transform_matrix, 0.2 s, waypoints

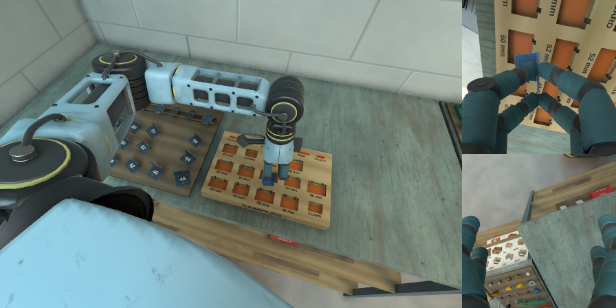R 332 -371 323, 0 0 -100, 0 100 0, 112, tips 19 -66 131, 19 66 131, -19 66 131, -19 -66 131. L 399 115 105, -6 -11 -99, 87 49 -11, 0, tips 19 5 130, 19 -7 131, -19 -5 130, -19 5 130. Base. Head 36 56. Camera 110 41 601, 45 33 -83, 59 -81 0
right matrix: -1.000 0.000 -0.002 0.332 0.000 1.000 -0.002 -0.371 0.002 -0.002 -1.000 0.323; gripper: 0.112; thumb: 0.019 -0.066 0.131; index: 0.019 0.066 0.131; middle: -0.019 0.066 0.131; ring: -0.019 -0.066 0.131
left matrix: -0.495 0.867 -0.062 0.399 0.867 0.487 -0.108 0.115 -0.063 -0.107 -0.992 0.105; gripper: 0.000; thumb: 0.019 0.005 0.130; index: 0.019 -0.007 0.131; middle: -0.019 -0.005 0.130; ring: -0.019 0.005 0.130
base: 0.000 0.000 0.000
head: 0.628 0.976

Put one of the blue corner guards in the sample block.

right matrix: -1.000 0.000 -0.003 0.332 0.000 1.000 -0.002 -0.372 0.003 -0.002 -1.000 0.323
left matrix: -0.430 0.900 -0.070 0.413 0.898 0.419 -0.133 0.047 -0.090 -0.120 -0.989 0.105; thumb: 0.019 -0.006 0.124; index: 0.019 0.012 0.121; middle: -0.019 0.011 0.120; ring: -0.019 -0.011 0.120
